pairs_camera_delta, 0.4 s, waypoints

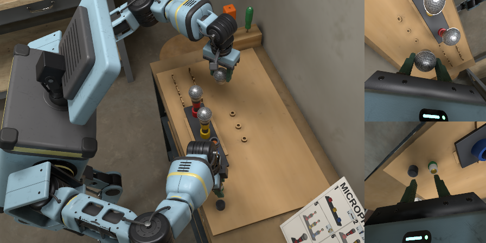R 124 211 1308, 33 58 74, 9 -80 59, 45. L 131 -159 1372, 7 55 83, -85 -41 34, 50. Base. Camera 1291, -6 -56 -83

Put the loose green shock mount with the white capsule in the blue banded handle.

R: position x=+4 y=-15 z=+17 rotation rx=+2.2 ry=-15.8 rz=+4.5 | L: position x=+0 y=+0 z=-1 grip=-10
